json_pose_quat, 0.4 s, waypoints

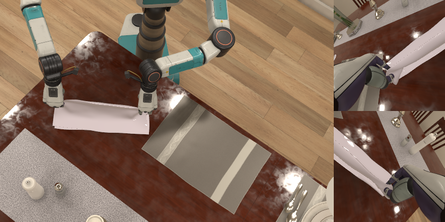R 481 -476 92, -29 5 -96, 94 -16 -29, 0, tips 17 44 120, 21 60 122, 4 51 124, -13 51 120, -28 60 108. L 539 -146 91, -29 5 -96, -94 17 30, 0, tips 19 -52 119, 21 -82 124, 4 -48 123, -12 -62 120, -27 -63 108. Camera 1191 -333 1557, -38 18 -91, 17 98 12
{"right": {"position": [0.481, -0.476, 0.092], "rotation": [0.114, -0.756, -0.637, 0.095], "gripper": 0.000, "thumb": [0.017, 0.044, 0.120], "index": [0.021, 0.060, 0.122], "middle": [0.004, 0.051, 0.124], "ring": [-0.013, 0.051, 0.120], "little": [-0.028, 0.060, 0.108]}, "left": {"position": [0.539, -0.146, 0.091], "rotation": [0.096, 0.635, -0.758, -0.115], "gripper": 0.000, "thumb": [0.019, -0.052, 0.119], "index": [0.021, -0.082, 0.124], "middle": [0.004, -0.048, 0.123], "ring": [-0.012, -0.062, 0.120], "little": [-0.027, -0.063, 0.108]}}

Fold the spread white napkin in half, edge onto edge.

{"right": {"position": [0.463, -0.472, 0.072], "rotation": [0.107, -0.757, -0.638, 0.092], "thumb": [0.016, 0.050, 0.117], "index": [0.021, 0.058, 0.121], "middle": [0.005, 0.046, 0.121], "little": [-0.028, 0.061, 0.108]}, "left": {"position": [0.521, -0.143, 0.071], "rotation": [0.088, 0.636, -0.760, -0.106], "thumb": [0.017, -0.055, 0.117], "index": [0.020, -0.082, 0.124], "middle": [0.004, -0.044, 0.121]}}
